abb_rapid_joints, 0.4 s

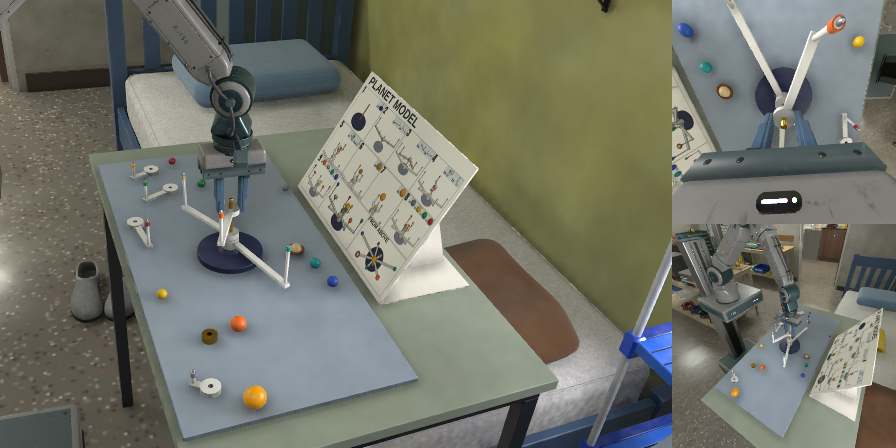R joints -14 41 -20 104 21 39 69, 566 -8 121, -1 0 -100, -100 -5 1, 29. Torso joints 582. Base. Camera 327 -1138 865, 31 77 -56, 95 -31 9
MoveAbsJ [-14.5,40.9,-20.3,104.5,21.3,38.8,68.9], vmax, fine, tool0;
g_MoveTo 28.7;
Set_torso [582.0];
Set_base [0.0,0.0,0.0];

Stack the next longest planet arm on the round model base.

MoveAbsJ [-12.8,45.5,-18.1,104.4,23.3,34.1,67.2], vmax, fine, tool0;
g_MoveTo 0.1;
